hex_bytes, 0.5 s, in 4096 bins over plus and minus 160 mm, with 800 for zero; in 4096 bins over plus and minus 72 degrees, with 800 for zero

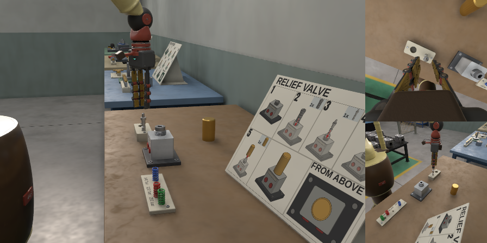R -139 265 1190, 0 100 1, 64 1 -77, 36. Camera 1250, 0 27 96, 100 0 0

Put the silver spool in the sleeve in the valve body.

8018049B3800800800BAB
